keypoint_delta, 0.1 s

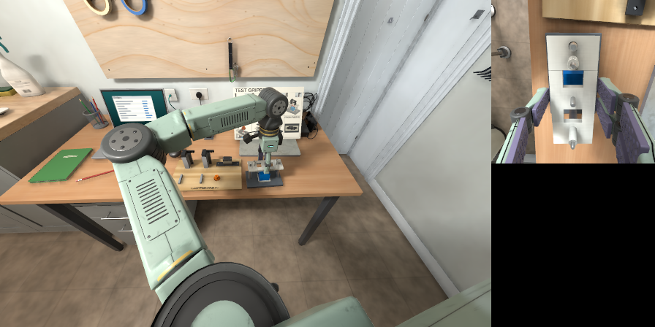R 76 454 453, 0 100 0, -9 0 100, 58. Base. Camera 553, 0 71 71, 100 0 0

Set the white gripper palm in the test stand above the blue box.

R500497500501500494499500506 B500500500
